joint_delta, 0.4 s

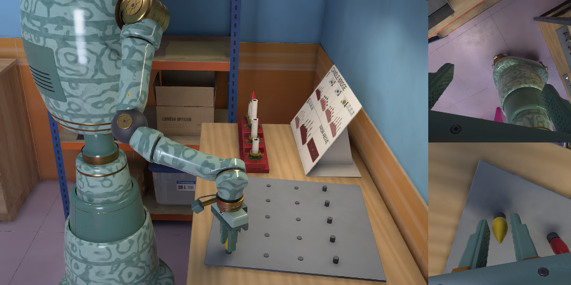R joints -35 18 63 80 71 -95 -19, -31 -624 41, 0 0 -100, 31 95 0, 27. L joints 80 58 -89 117 110 -101 90, 398 262 271, 1 0 -100, 0 -100 0, 110. Torso joints 439. Base. Camera -768 -1257 849, 65 60 -47, 69 -72 1

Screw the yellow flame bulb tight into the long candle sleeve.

R500501500500501500498485 B500500500
